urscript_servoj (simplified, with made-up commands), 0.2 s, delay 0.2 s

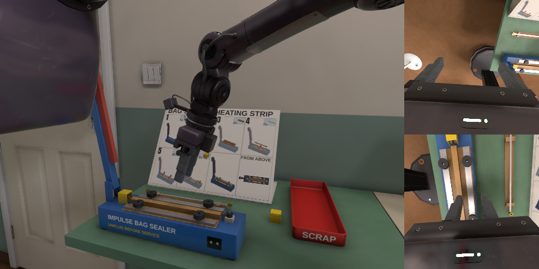R joints 97 52 -112 120 -56 2 68, 396 -113 139, 1 32 -95, 100 -3 0, 36. L joints 138 44 -130 97 -84 32 132, 494 288 347, 0 0 -100, 0 -100 0, 110. Torso joints 778. Base. Camera -130 -349 341, 92 33 -18, 34 -94 0
right: servoj([1.6873, 0.9020, -1.9617, 2.1021, -0.9737, 0.0313, 1.1895])
right: rq_move(171)
left: servoj([2.4102, 0.7740, -2.2731, 1.6860, -1.4576, 0.5516, 2.3063])
left: rq_move(0)
set_torso([0.778])
set_base([0.000, 0.000, 0.0000])

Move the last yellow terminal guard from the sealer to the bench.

right: servoj([1.6302, 0.7932, -1.9126, 2.1601, -0.8820, -0.0383, 1.3316])
left: servoj([2.4158, 0.7706, -2.2722, 1.6797, -1.4647, 0.5579, 2.3002])
set_torso([0.775])
set_base([0.000, 0.000, -0.0001])
